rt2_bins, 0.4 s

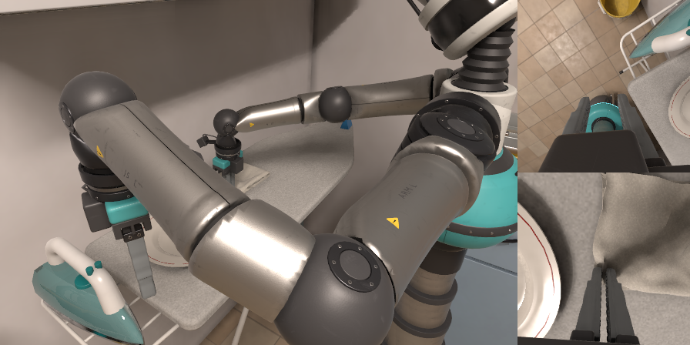R 529 37 895, 10 -3 -99, 0 -100 3, 5. L 292 472 1098, 1 0 -100, 90 -45 0, 36. Camera -26 641 1435, 52 -70 -50, -81 -58 -3

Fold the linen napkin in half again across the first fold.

0 129 126 128 129 129 128 245 128 128 128 128 128 128 141
